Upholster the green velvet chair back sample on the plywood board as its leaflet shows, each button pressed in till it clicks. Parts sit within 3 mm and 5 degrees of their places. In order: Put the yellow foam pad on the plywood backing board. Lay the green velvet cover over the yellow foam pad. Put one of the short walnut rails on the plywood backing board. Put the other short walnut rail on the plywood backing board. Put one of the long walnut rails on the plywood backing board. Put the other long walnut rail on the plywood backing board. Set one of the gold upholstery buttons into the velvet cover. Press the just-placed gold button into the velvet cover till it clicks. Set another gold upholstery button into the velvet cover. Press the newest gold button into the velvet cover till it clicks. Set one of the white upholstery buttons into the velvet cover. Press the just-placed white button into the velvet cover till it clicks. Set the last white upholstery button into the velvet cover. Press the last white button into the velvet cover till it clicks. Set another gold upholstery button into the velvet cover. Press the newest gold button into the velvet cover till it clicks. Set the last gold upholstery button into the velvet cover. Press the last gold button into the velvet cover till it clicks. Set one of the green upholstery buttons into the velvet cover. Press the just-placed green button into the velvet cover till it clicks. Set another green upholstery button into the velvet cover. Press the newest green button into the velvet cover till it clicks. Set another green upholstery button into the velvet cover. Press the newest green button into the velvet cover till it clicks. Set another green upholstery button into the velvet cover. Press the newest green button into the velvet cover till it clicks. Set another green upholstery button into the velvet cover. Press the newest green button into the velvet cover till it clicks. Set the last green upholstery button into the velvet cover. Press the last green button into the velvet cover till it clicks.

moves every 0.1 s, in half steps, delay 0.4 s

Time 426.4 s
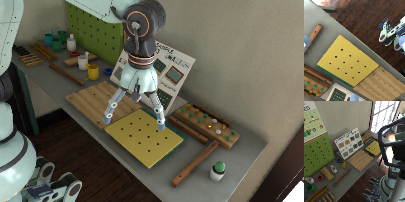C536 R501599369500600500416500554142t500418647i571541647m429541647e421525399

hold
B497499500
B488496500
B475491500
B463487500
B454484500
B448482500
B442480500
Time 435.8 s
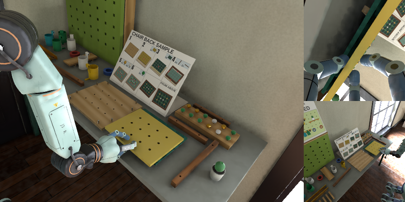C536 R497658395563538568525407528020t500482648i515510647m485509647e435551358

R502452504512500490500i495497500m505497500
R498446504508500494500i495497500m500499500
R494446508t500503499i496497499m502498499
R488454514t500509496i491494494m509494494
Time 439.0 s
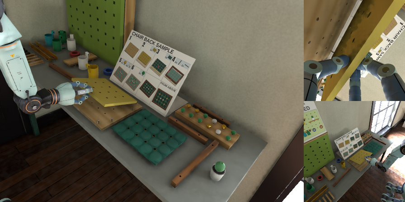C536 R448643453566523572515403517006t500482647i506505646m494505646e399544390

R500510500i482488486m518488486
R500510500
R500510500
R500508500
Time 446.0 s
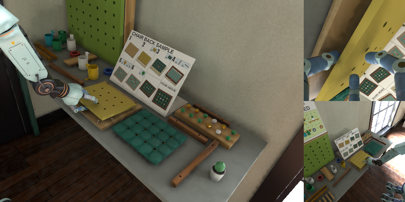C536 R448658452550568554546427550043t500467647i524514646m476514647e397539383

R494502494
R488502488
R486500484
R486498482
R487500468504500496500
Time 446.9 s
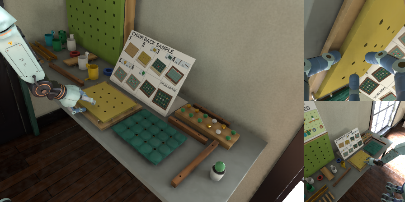C536 R446658448550567554546426549043t500467647i524514646m476514647e397537382

R563502435506500494500
R569502437504500496500
R569500437504500496500
R565500435504500496500
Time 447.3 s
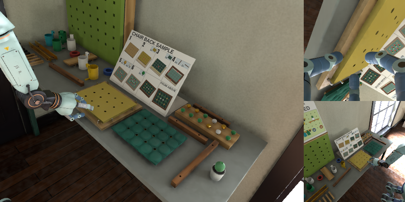C536 R449658435554561558541421545040t500472647i524514646m476514647e401537378

R563502433504502496500
R567504433504502496500
R569504437504500496500
R569504435504500496500
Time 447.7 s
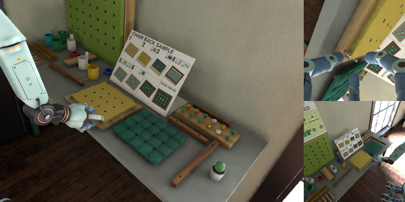C536 R464658422556557561539418542039t500472647i524514646m476514647e411538373

R567504435504500496500
R567504437504500496500
R567504445502502496500
R560506475502502496500
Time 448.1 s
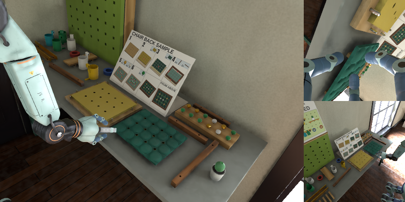C536 R479659407557554562537416539039t500472647i524514646m476514647e421542365

R552510505
R540510523
R532506529
R526500528
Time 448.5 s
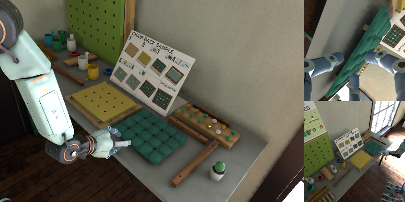C536 R493660395559550563534414537039t500472647i524514646m476514647e430546358

R524498524
R514498514
R504500506
hold
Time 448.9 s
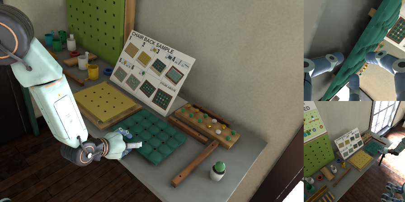C536 R501661399559550564534413536039t500472647i524514646m476514647e432549360

R500500500
Ri496498500m505497500
hold
Rm505497500
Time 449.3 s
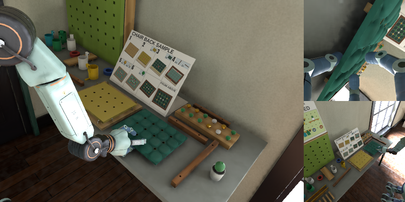C536 R504661402559550563534413536040t500472647i524514646m476514647e432550361

Ri496498500m505497500
Ri496498500m505497500
Rm505497500
Ri496498500m506497499
Ri496498500m506497499
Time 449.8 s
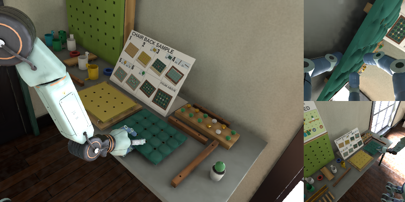C536 R504661402559550563534413536034t500472647i521512646m481511647e432550361

Ri496498500m505497500
Ri496497500m504498500
Ri496497500m504498500
Ri496497500m505497500
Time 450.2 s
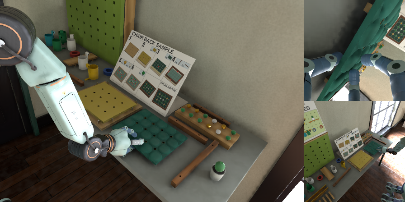C536 R504661402559550563534413536026t500472647i517510646m487508647e432550361

Ri496498500m501500500
Ri495498500
R500498500502500498500i495498500
R500492500508500494500i495497500
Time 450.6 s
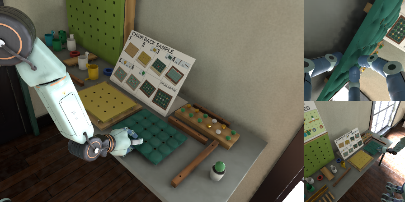C536 R504661402559550563534413536019t500471647i512507647m491505647e432550361

R500486500514500488500m501499499
R500482500516500484500t500507498i493495495m509494495
R498478500518500480500t500514495i487492490m516490490
R500478500520498480500t500517493i482490485m521488486
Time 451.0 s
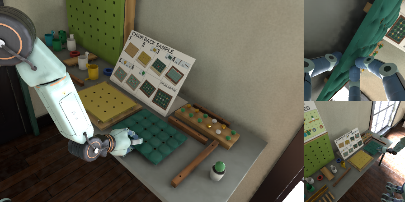C536 R504661402560548564533412535016t500471647i507505647m492505647e433551361

R500478500522500480500
R500468500522500480500t500514495i482491487
R498458498518500482500t500513495
R498446500512500488500
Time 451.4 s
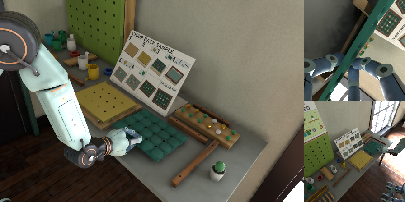C536 R504656402565532569522405524008t500476646i505502646m494502645e436554361

R498438504i481490486m519489486
R494438508
R486446512
R476468522
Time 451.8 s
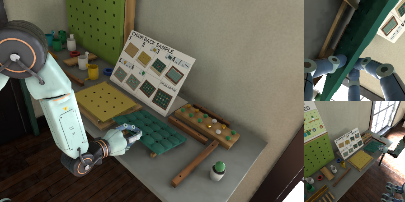C536 R504648402568514572509401510006t500479644i505503646m495503646e437555361

R468488529
R459498539
R449500547
R441500553
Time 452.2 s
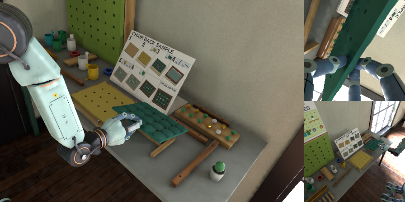C536 R502635404568512573508401509006t500479644i505503646m495503646e428546361

R435500557
R429500565
R425500569
R423500571
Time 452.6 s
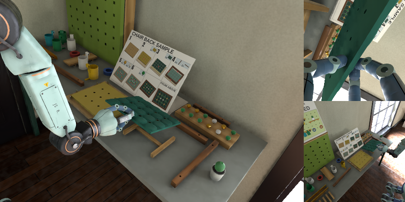C536 R492635413568512573508401509006t500479644i505503646m495503646e423544367

R423500571
R425498567
R429496561
R435496555
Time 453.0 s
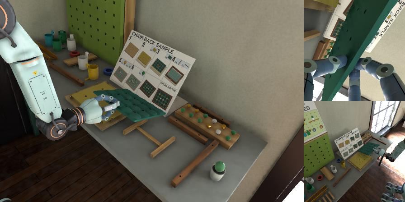C536 R476635428568512572508401509006t500479644i505503646m495503646e414543376

R443500551
R453506543
R463510533
R474516524
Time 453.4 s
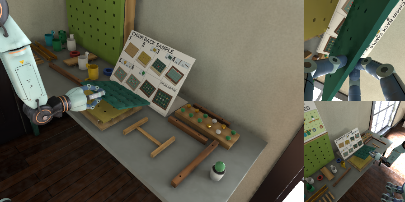C536 R462635441568512572508401509006t500479644i505503646m495503646e407542382

R482520516
R488520510
R494514506
R498510502
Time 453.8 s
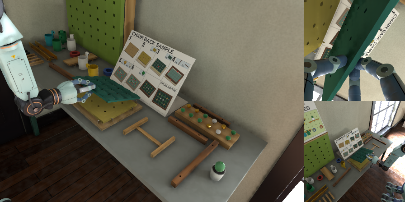C536 R451636451568512572508401509006t500479644i505503646m495503646e400544389

hold
hold
hold
R502506500504500502500
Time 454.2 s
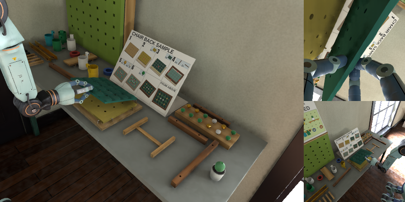C536 R449640453568512573508401509006t500479644i505503646m495503646e400547393

R502512500
R502514500504500502500
R500512500
R500510498
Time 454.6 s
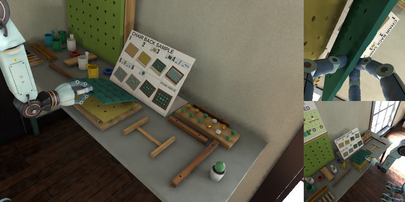C536 R449641453568512573509401509006t500479644i505503646m495503646e401548393

R500510498
R500508500
R500508500
hold
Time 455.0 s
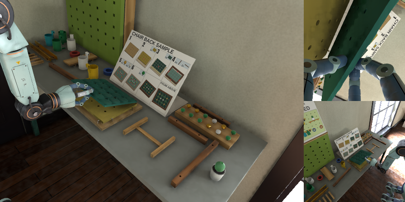C536 R449644453567512573510401506006t500479644i505503646m495503646e402551395

hold
hold
R500498500492500506500t500506498i490494494m510494494
R500496502482500512500t500501500i499500500m501500500
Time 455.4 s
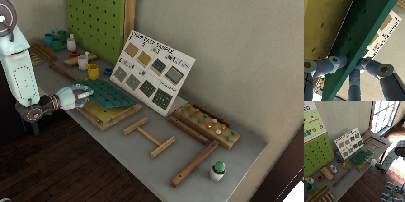C536 R449646453567512573510401507006t500479644i505503646m495503646e403552396

R498498500478500516500t500498500i502501500m498501500
R498500500476498518500t500496500i504502500m496502500
R498508500476498520500t500489500i514508499m487507499
R500514498476500520500t500486501i516510500m484509500
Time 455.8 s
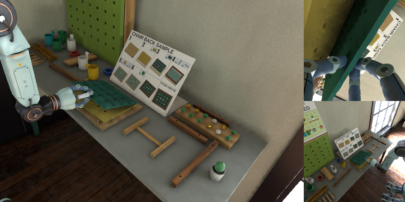C536 R449646453567517572513401511007t500479644i506503646m494504646e401548393

R500518500476500522500t500486501i514508500
R502520502478500522500t500490501
R502520502478500522500t500494500i504502500m496502500
R502520504478500520500t500498500
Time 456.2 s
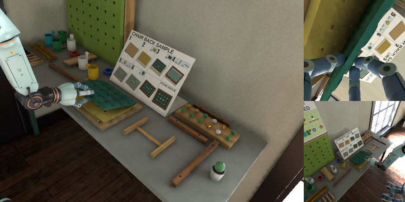C536 R449648453563538568526407528023t500470645i513507646m488507646e398540386

R502516504480500518500
R502514504484500516500t500502501
Rt500501501
hold
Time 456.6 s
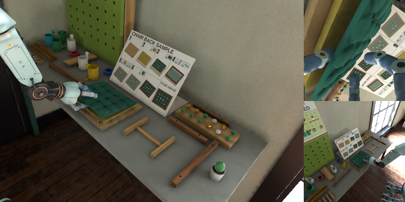C536 R449652453556556561538417541048t500457646i523513646m477513647e397538383

hold
R502504502500500500500t500498501
hold
Rt500498502
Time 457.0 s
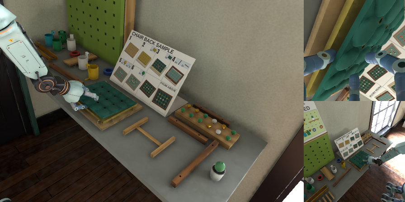C536 R449655453550568554546426550046t500462646i524514646m476514646e397537382

R502502502t500497502
hold
hold
R504504504
hold
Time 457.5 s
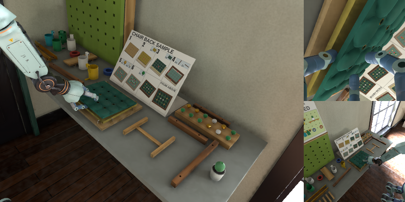C536 R449655453549568554546427550046t500463647i524514646m476514646e397537381

R504504504
hold
Rt500496500
hold
hold
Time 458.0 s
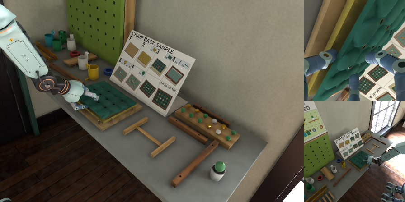C536 R449655453549568554546427550046t500463647i524514646m476514646e397537381

hold
R496502496
R490502490
R486502484
R484498482
R484484482t500498500
R484470482t500505499
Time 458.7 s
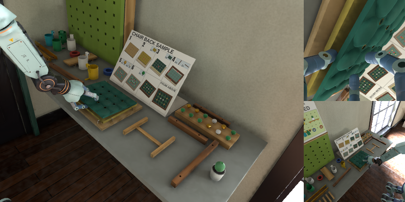C536 R449655453550568554546427550046t500463646i524514646m476514646e396537381

R484462482t500509499
R486460486t500511500
R492474492t500509500
R498490498t500505500
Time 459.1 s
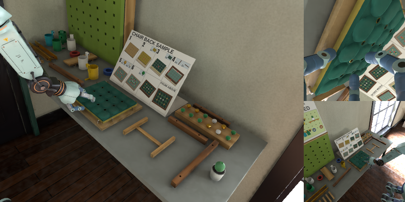C536 R446654449550568554546427550048t500459647i524514646m476514646e395535379

hold
hold
hold
hold
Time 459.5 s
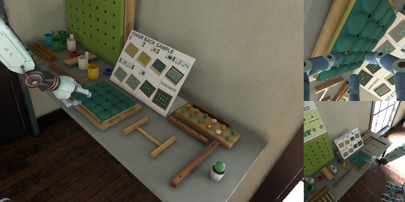C536 R443646446550568554546426550040t500471647i524514646m476514646e391529372

R506502506504506508500t500498500i502501500m498501500
R512504512508514516500
R516506514510518520500
R520508516510520524500
R520508516510522524500
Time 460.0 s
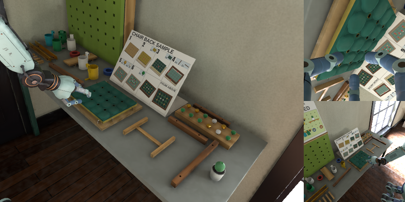C536 R443646447549568554549427548040t500472646i524514646m476514646e391530372

R520504516512522524500
R520504514512522524500
R522504512510522524500
R524504512508524522500
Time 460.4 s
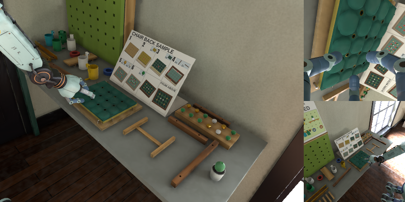C536 R447648450545573552567434534044t500470646i526515646m474515646e393531374

R524504510508524522500
R524502510510524524500
R524500508510524524500
R524500506508524522500
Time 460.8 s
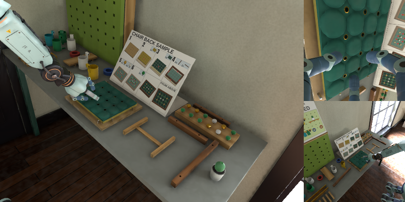C536 R452649453541576550582445516044t500470646i526515646m474515646e396533376

R524500506508524522500
R524502506506526522500
R522502504506526520500
R524502502504528520500
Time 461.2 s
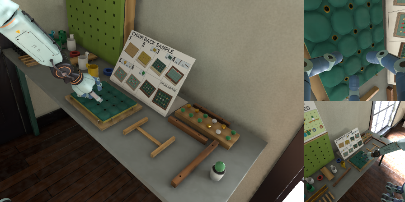C536 R457649455536580548592460497044t500470646i526515646m474515646e399535377

R526500500504528522500
R526498500504528520500
R526498498504528520500
R526498496504528520500
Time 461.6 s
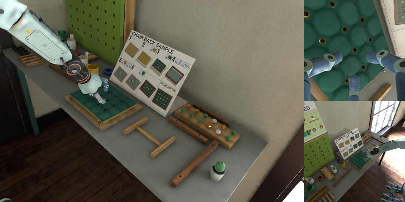C536 R462650456532584545594476477044t500470646i526515646m474515646e402538379

R526498496504528518500
R526498494504528518500
R526498492502528518500
R526496492502530518500
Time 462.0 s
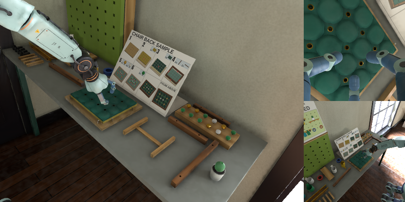C536 R468650455527587541590492457044t500470646i526515646m474515646e406540380

R526496492502530518500
R526496490500530516500
R526496488500530516500
R526496486500530516500
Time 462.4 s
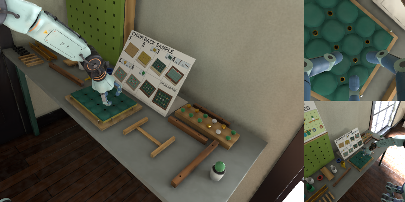C536 R473649454524590537578505438044t500470646i526515646m474515646e409542380

R524496484500530516500
R524494486500530514500
R526492486498530514500
R526492484498530514500
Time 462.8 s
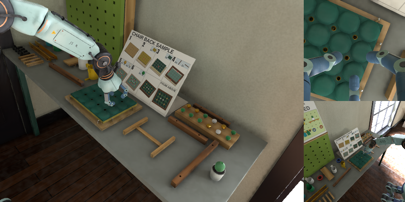C536 R479648451520593532561514422044t500470646i526515646m474515646e412545381

R524494482498532514500
R524492480498532512500
R524492478498532512500
R522492478496532512500
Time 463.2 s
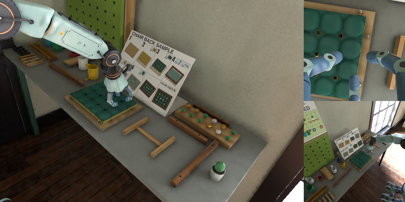C536 R484647448516595527539519410044t500470646i526515646m474515646e416547381

R522492478496532512500
R522490478496532510500
R522490476496532510500
R520492474496532510500
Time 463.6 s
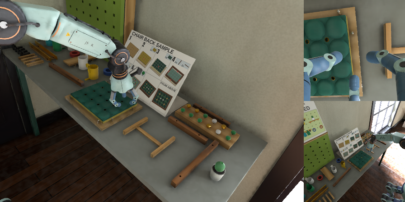C536 R489645443513597521514519403044t500470646i526515646m474515646e419549380

R520492474496532510500
R518490474494532510500
R518488472494534508500
R518488472494534508500
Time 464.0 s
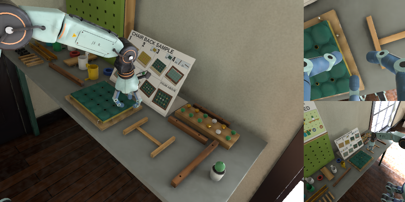C536 R494643437509598516488517402044t500470646i526515646m474515646e422552379

R518488472494532508500
R516490472494532506500
R514490474494530506500
R508494484496518504500
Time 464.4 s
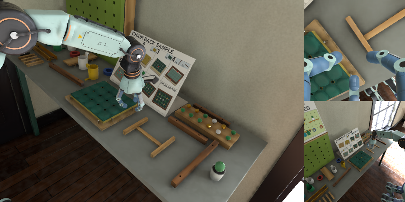C536 R498641431506599510463511408044t500470646i526515646m474515646e425554378

R504498496498506502500
hold
hold
R506496486496514502500
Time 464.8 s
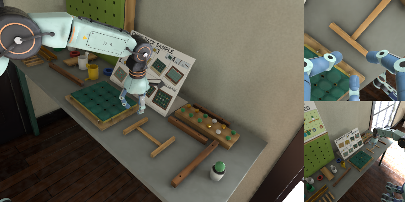C536 R501639426503600505445506417044t500470646i526515646m474515646e428556377

R512490474494528504500
R514490474494528504500
R510494480496522504500
R506496490
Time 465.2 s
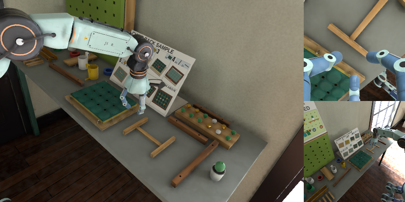C536 R502638425503600504441505419044t500470646i526515646m474515646e428556377

hold
hold
hold
B502499500
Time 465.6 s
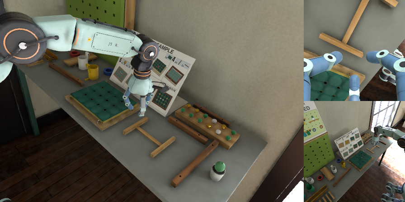C536 R504636421500600501429501430044t500470646i526515646m474515646e430558376

B506496501
B512490501
R502502500 B518485501
B524480502
B529476503
